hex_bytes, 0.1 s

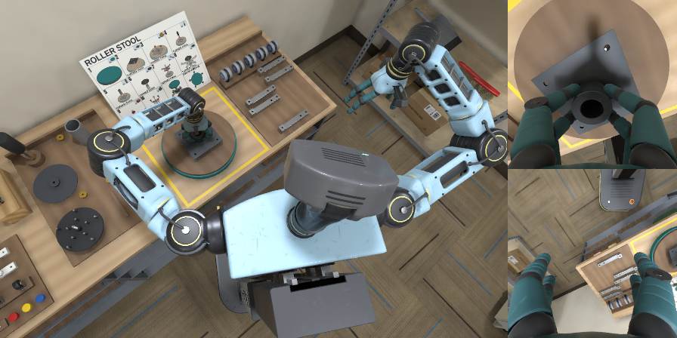R 399 669 470, 0 100 0, -99 0 -16, 112, tips 19 -66 131, 19 66 131, -19 66 131, -19 -66 131. L -127 986 506, 0 100 0, 99 -1 17, 31, tips 19 23 130, 19 -24 131, -19 -23 131, -19 22 131. Base. Camera 1861, 8 93 35, 100 -9 0

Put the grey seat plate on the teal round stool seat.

8008008008008008000008008008008008008008008008008008008007FE7F5813800800800DBC800800800800800800800800800800800800800800800
